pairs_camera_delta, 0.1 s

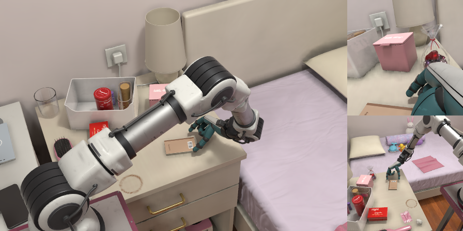R 69 78 1532, -67 60 44, -13 -67 73, 54, tips 15 0 125, 15 94 126, 6 43 74, -10 40 66. Camera 1823, -4 -73 -68

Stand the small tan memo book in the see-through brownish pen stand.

position x=+1 y=+2 z=+1 grip=-6 thumb thumb_x=+0 thumb_y=+6 thumb_z=+1 index index_x=+0 index_y=-6 index_z=+1 middle middle_x=+0 middle_y=+0 middle_z=-1 ring ring_x=+0 ring_y=+0 ring_z=-1
